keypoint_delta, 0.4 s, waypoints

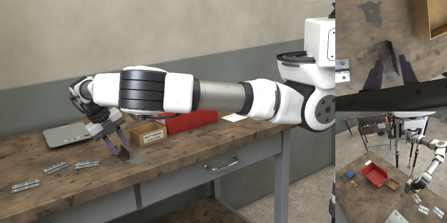R -190 380 891, 32 93 18, 81 -37 45, 32. Camera 413, -3 29 96, 100 9 0

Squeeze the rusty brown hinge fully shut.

R503510500499500501499500501
